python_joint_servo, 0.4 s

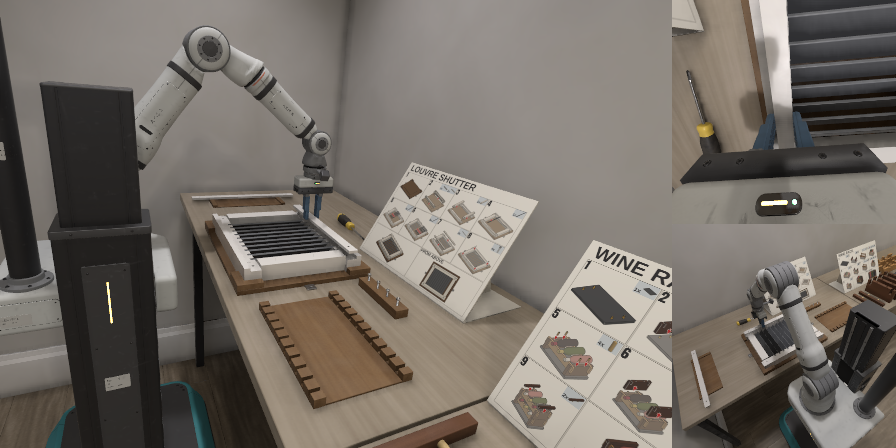R joints 89 30 101 0 50 91, 69 -539 76, 0 0 -100, 0 100 0, 24. Torso joints 429. Base. Camera -984 -58 445, 83 -45 -32, -45 -89 9
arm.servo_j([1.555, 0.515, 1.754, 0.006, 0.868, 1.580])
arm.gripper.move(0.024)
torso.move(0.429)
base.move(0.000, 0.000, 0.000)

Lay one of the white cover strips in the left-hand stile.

arm.servo_j([1.554, 0.517, 1.759, 0.004, 0.860, 1.582])
arm.gripper.move(0.000)
